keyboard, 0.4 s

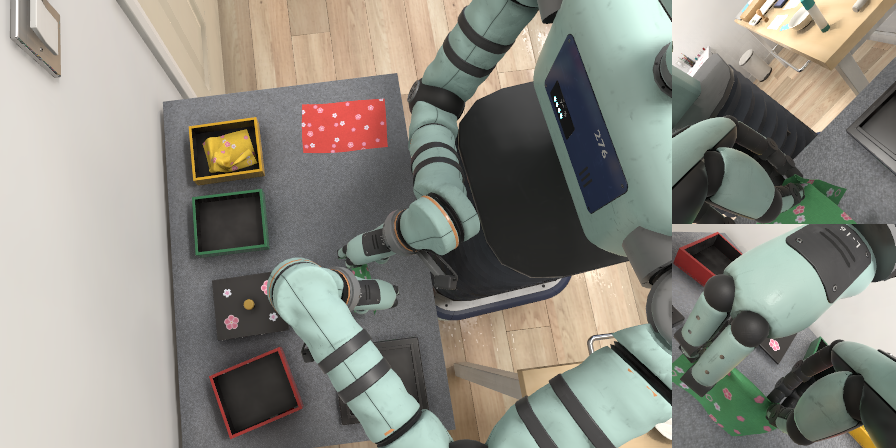R 32 814 117, 0 100 0, -99 0 -13, 0, tips 13 38 102, 18 49 104, 4 50 104. L 45 812 50, 0 100 0, -99 0 -13, 0, tips 13 -35 103, 18 -45 104, 3 -47 104. Base. Camera 918, -2 98 21, 100 2 0

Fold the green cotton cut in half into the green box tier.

R> a9 r2 w1 q4 L> a4 w2 q4
